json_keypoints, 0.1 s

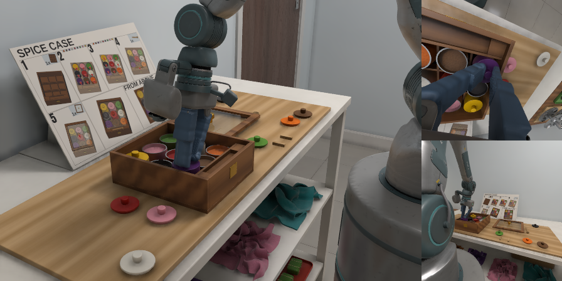R 383 301 896, -6 26 -96, -22 94 27, 14. Base. Camera -175 806 1270, 63 -66 -41, -72 -69 0
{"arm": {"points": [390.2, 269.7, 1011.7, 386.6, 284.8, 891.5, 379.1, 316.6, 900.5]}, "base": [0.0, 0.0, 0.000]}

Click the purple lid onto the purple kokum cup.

{"arm": {"points": [390.2, 269.7, 1002.5, 385.9, 287.4, 883.0, 379.6, 314.1, 890.6]}, "base": [0.0, -0.1, 0.000]}
